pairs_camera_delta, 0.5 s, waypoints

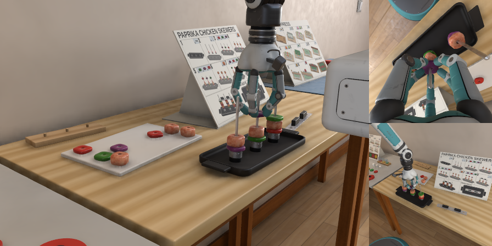R 168 -32 902, -1 96 28, -73 -20 66, 30, tips 0 -22 146, 23 -7 146, 14 20 147, -13 19 146, -22 -6 147. Base. Camera 334, 0 -96 -29

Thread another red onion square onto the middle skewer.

position x=+0 y=+25 z=+7 rotation rx=+0.3 ry=-0.8 rz=-0.3 grip=+1 thumb thumb_x=+0 thumb_y=-1 thumb_z=+0 index index_x=+1 index_y=+0 index_z=+0 middle middle_x=+0 middle_y=+1 middle_z=+0 ring ring_x=-1 ring_y=+1 ring_z=+0 little little_x=-1 little_y=+0 little_z=+0 | base forward=+0 left=+0 turn_left=+0.0
